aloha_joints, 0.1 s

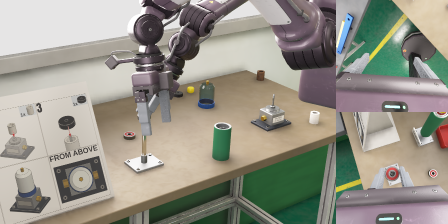R joints 100 -3 -109 82 -46 -5 -56, 516 200 162, 32 42 -85, 79 -61 0, 36. L joints -16 134 9 119 -74 35 142, 348 390 245, -23 11 -97, 21 -97 -15, 110. Torso joints 758. Camera -268 1327 762, 49 -78 -40, -84 -54 2
[-0.280, 2.334, 0.157, 2.075, -1.288, 0.604, 2.479, 1.00, 1.751, -0.052, -1.897, 1.429, -0.796, -0.094, -0.970, 0.33, 0.758]

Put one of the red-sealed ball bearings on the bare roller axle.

[-0.282, 2.335, 0.157, 2.072, -1.287, 0.605, 2.477, 1.00, 1.711, -0.061, -1.926, 1.411, -0.761, -0.117, -0.989, 0.00, 0.758]
